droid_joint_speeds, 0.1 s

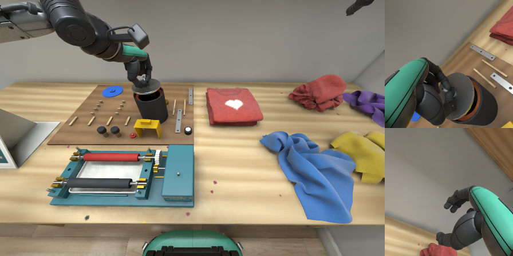R joints 96 67 -37 116 52 -87 43, 571 -322 353, 49 -9 -87, 85 -16 50, 48, tips 15 15 125, 24 78 126, 6 79 126, -10 40 66, -21 39 59. L joints 129 57 -101 115 73 -63 49, 575 150 151, 10 0 -100, -96 25 -10, 0, tips 17 -37 106, 19 -53 108, 7 -45 63, -10 -42 56, -22 -42 51. Torso joints 142. Base. Head 0 34. Camera 201 0 373, 65 0 -76, 0 -100 0

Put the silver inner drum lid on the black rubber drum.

[0.00, 0.00, 0.00, 0.01, 0.00, 0.00, 0.00, 0.50, 0.000, 0.000, 0.000, 0.000, 0.000, 0.000, 0.000, 0.000, 0.000, 0.000, 0.000, 0.000, 0.000, 0.000, 0.000, -0.03, 0.01, -0.01, 0.03, -0.04, 0.02, 0.03, 1.00, 0.000, 0.000, 0.000, 0.000, 0.000, 0.000, 0.000, 0.000, 0.000, 0.000, 0.000, 0.000, 0.000, 0.000, 0.000, 0.000, 0.000, 0.000, 0.00, 0.00, 0.00]
